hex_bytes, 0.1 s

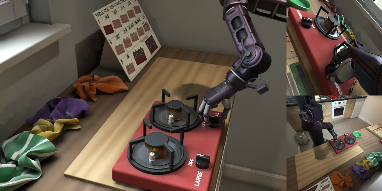R 203 509 766, 0 100 0, -99 0 -13, 26, tips 11 20 104, 20 58 105, 4 59 105, -8 36 47, -18 35 43. Base. Camera 586, 0 49 87, 100 0 0

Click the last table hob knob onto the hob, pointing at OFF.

8007FD814800800800DC7800800800800800800800800800800800800800800800800800800
